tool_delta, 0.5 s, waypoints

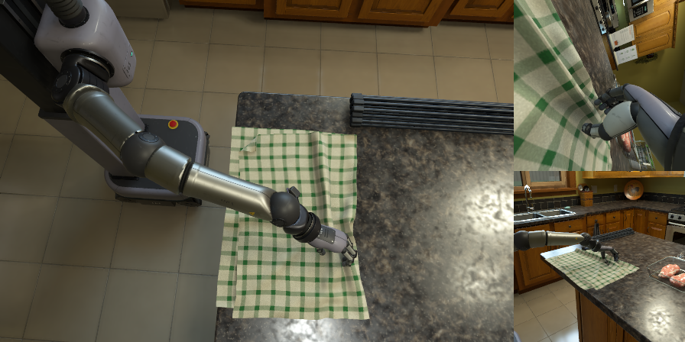R 174 832 87, 17 91 -38, 96 -24 -16, 38, tips 12 15 104, 18 65 105, 3 65 105, -11 65 102. Camera 1767, 0 95 33, 100 0 0

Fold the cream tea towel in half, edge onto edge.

R501499501500500500480t500507500i500494500m500496500r500492500
